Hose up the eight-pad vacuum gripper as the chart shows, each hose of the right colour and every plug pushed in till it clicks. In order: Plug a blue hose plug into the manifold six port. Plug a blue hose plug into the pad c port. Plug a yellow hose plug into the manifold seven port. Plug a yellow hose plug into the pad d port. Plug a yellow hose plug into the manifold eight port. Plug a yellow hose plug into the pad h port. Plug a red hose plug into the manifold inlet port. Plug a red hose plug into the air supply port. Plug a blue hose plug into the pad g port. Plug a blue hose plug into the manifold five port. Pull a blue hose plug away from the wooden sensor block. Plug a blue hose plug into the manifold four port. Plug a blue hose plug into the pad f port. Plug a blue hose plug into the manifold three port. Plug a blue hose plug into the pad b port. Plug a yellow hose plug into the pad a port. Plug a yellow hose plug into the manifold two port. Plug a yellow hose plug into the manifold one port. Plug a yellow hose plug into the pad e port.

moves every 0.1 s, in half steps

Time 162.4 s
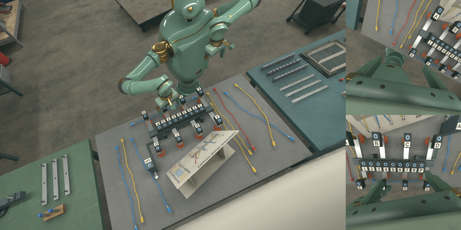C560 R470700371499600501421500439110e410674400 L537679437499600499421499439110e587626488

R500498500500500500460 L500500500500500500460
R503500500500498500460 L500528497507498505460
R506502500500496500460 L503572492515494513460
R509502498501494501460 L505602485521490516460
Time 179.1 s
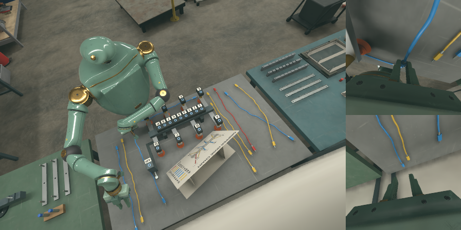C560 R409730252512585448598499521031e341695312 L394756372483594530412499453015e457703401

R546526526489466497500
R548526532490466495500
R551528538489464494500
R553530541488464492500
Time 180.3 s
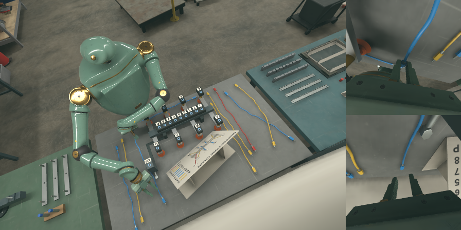C560 R442754268555570455564500577031e343710318 L394757372483594530412499453015e457703401

R504512496
R500504500
hold
hold
R516520482501504499500
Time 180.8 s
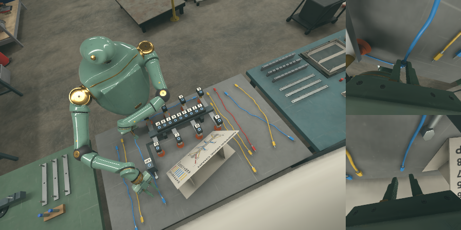C560 R442755268555570455564500577031e344711318 L394756372483594530412499453015e457703401

R534542469501508499500
R541550465500508500500
R537548466499506499500
R527538476
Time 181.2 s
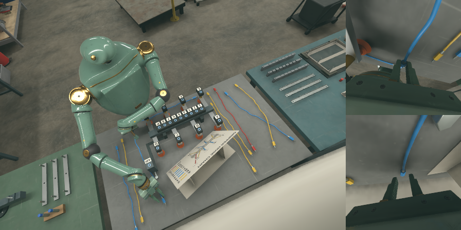C560 R450765261553570453568498574031e357713321 L395757372483594530412499453015e457703401

R518526487
R510514493
R506508495
R503504497
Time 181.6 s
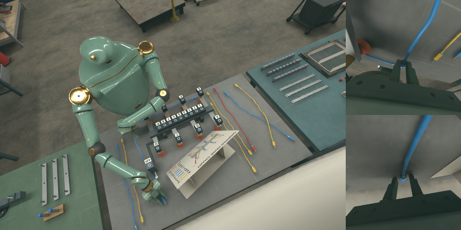C560 R452769259553570452568498573031e363714322 L394756372483594530412499453015e457703401

hold
hold
R500500500499500501469
hold
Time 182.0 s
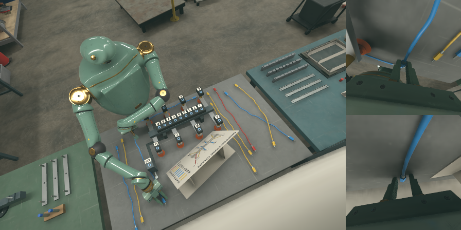C560 R452769258553570452568499573023e364714323 L394756372483594530412499453015e457703401

hold
hold
hold
hold
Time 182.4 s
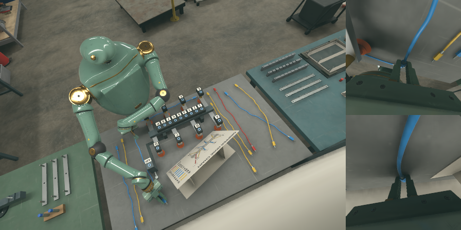C560 R453769258553570452568499573015e364714323 L394756372483594530412499453015e457703401

hold
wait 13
R496456501505502506500 L519484494492502497500
R491416505512504510500 L537470487482504492500
R485404514518508516500 L543464488479504489500
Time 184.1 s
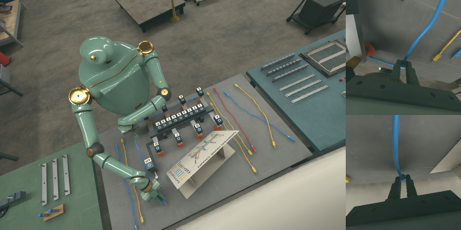C560 R452764258551572453569499573015e362710320 L397754371484595526411498454015e461701402

R479414522523510522500 L540468488479504489500
R476424527526510525500 L542468486479504489500
R477434532527512527500 L544466489481506491500
R486450538527516524500 L544468492481506491500
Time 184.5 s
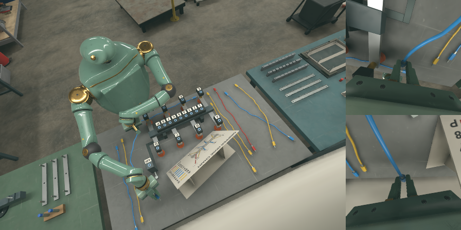C560 R446745264533588464575499566015e365700317 L408746368493599509409498458015e469694403

R495464545526518522500 L541470498481506491500e533484516
R501474551526522520500 L541470500481508491500
R503480554525524518500 L540472502482512492500
R509488557523524517500 L536474507482514492500
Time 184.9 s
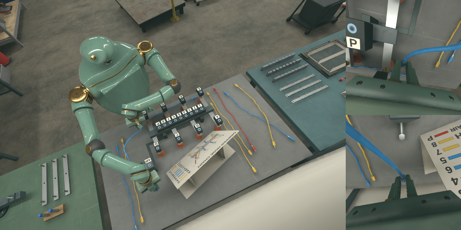C560 R446739275515596478585499553015e374694318 L417740367500600495407498465015e476691407

R512496560523526514500 L535476511483514494500
R514500560524528511500 L538476514485516495500
R516504562524528511500 L536476516485516495500
R520506563524526511500 L535476517487516495500e534502531
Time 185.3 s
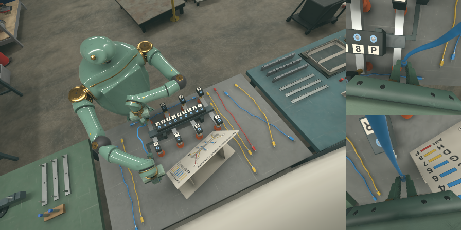C560 R449739288503600494594499535015e383691322 L425735370502598482403498476015e485689414

R521506565524528508500 L533478518487518495500
R521508565522528507500 L532480520487518498500
R520510566522528504500 L530482521487518498500
R520508566524528502500 L534482523487518498500
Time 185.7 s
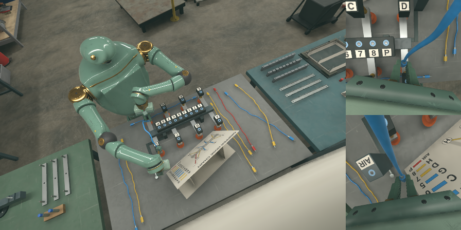C560 R453741302499599511599500514015e390691327 L432730374501596472401498490015e493691422

R523504563524528502500 L537482523487518498500
R527498562523528501500 L540482520486516499500
R528496561524528500500 L540482517483516499500e530530565
R527492559524528497500 L545480513482514501500e528536572
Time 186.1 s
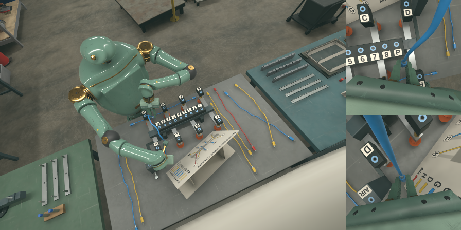C560 R459741316502596528600500493015e393692330 L441726379497592461400499503015e500695436

R527486556524528497500 L552480509482512501500e526534579
R529482555526528495500 L558482504479510500500
R530476554524528494500 L561484498479508500500
R529470549523528493500 L561484496479504500500
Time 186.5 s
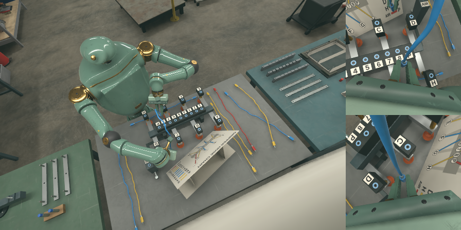C560 R465738327511590542597500474015e392695329 L451723380494586450401499511015e505702453

R528462545524528491500 L563484491477502502500
R528456545523528490500 L561486490477502502500
R529450544522526488500 L561494487477502502500
R529456544523526487500 L557508488480502502500
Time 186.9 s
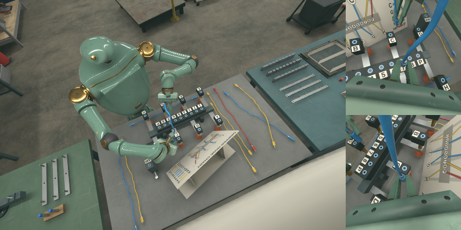C560 R473728338529580553588500452015e389698328 L467720377491576435401499513015e505707470

R528466539523526487500 L551522491483500502500
R521494526516520491500 L531530496490500501500
R514518515510512493500 L511530498494500500500
R507530507 L501526499e488522511
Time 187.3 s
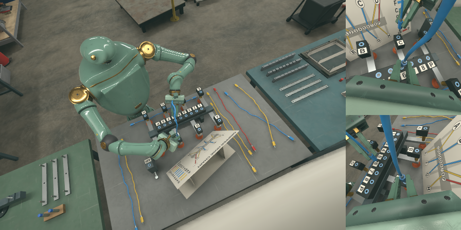C560 R478726344542570557580501440015e386704328 L474726376490570429401500514015e502712479

R503528503500502497500 L499520501e490518507
R500520503 L499512501
R499512501 L497506500
hold
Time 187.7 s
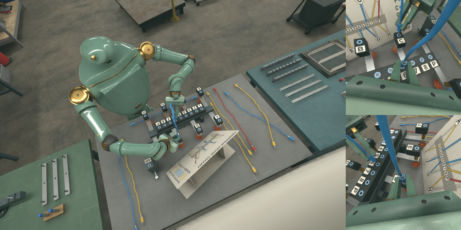C560 R479731345544570557579500439015e385707329 L474729376490570429401500514015e500715479

hold
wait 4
L499498501
hold
hold
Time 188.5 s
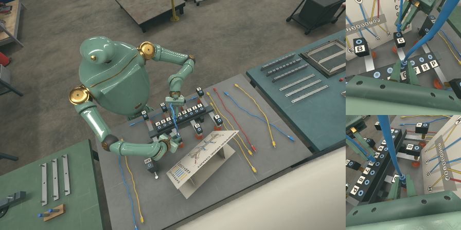C560 R479731345543570557579500439015e385707329 L474729376490570429401500514015e500715479

R496502501 L499502501
R494506503 L497506500
R494508503 L497508500
R497506503 L499510499
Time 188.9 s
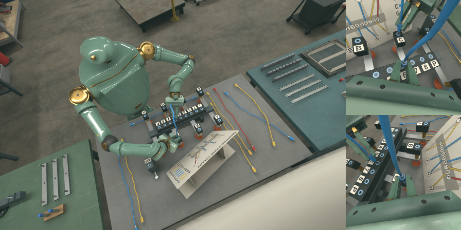C560 R478732345544570557579500439015e384708329 L474731376490570429401500514015e500715480

R499508501 L499510499
R500510500 L499510501
hold
L497504500
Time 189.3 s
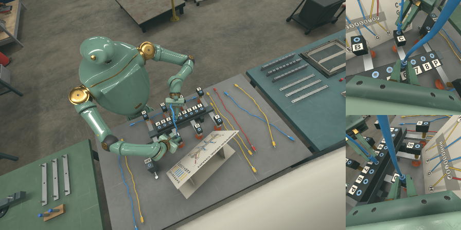C560 R478733345544569557579500439015e384709329 L474732376490569429401500514015e499716480

hold
hold
R496510501 L497510500
R496518501 L499518501
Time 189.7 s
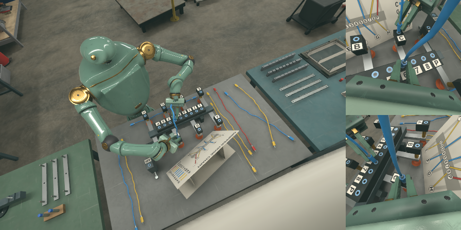C560 R478734345544569557579500439015e384709330 L474733376490569429401500514015e499717480

R496524498 L499522501
R496524498 L499524501
R496522498 L500522500
R496516498
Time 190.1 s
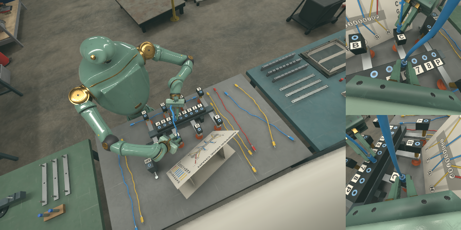C560 R478736345545568557579499439015e384711330 L474735376490568427401500514015e498718482

R496506498 L500508500
R497498500 L500502500
R497496500 L500500500
hold
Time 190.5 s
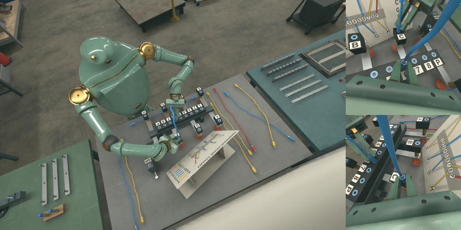C560 R478736345544570557579500439015e384710330 L474735376489569429401499514015e499717481

hold
hold
R496496498501500501515 L499500501500500500515
hold
hold
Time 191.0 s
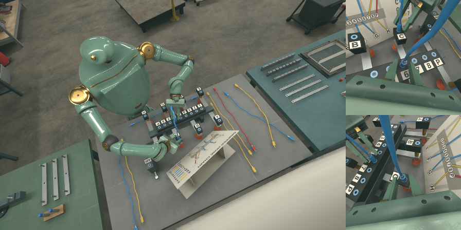C560 R478736345544570557579501439030e384710330 L474735376489569429401499514030e499717481

hold
R489484485499498501500 L504482516501500499500
R468458459 L509452543503498500500
R453444440491494505500 L524436544508492500500
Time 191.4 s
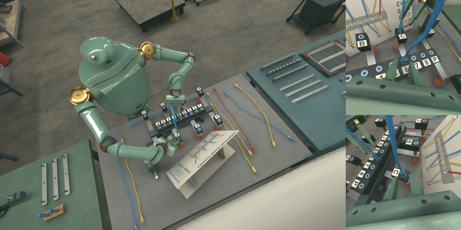C560 R473730339542571557580501440030e382707327 L476728381491571430401499512030e500713484

R451452434481488512500 L543440517517486498500
R460466436475484517500 L559454487526482498500
R469478439474482519500 L562464467528480498500
R473484444471480519500 L558468463527480500500
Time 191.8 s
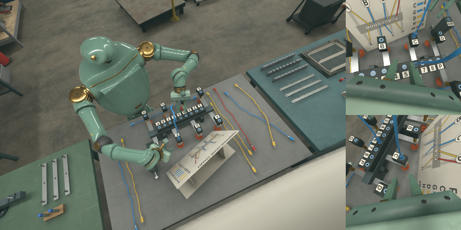C560 R466724326529583548585500448030e383695323 L486720379499581441400499501030e507702475

R475488449470480517500 L551470464528480501500
R480492451470482514500 L548470464528478501500
R482494448470482514500 L543468461527478503500
R484496450470480514500 L534466460525478504500
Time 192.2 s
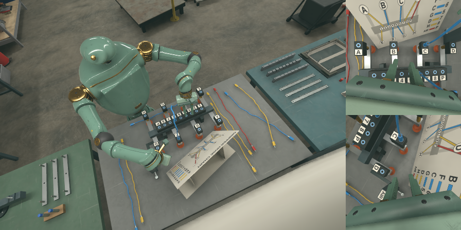C560 R461722314512595530592500462030e388685324 L498712370505592462402498483030e509691458

R487496453468480513500 L527464462525478504500
R489498456468480510500 L520462463524478505500
R495498456467480508500 L514462462524478505500
R498498456467480508500 L509466462524478505500
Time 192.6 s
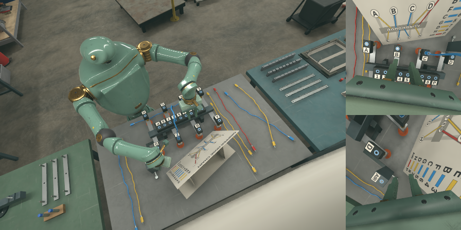C560 R459723303502600508597500476030e393681327 L502705362505598481406499467030e505677441

R499498457469480507500 L506468462524476508500
R500498459467480506500 L504468463522476509500
R502498458466480504500 L506466462521478511500
R501498466474484502500 L503472470515482508500
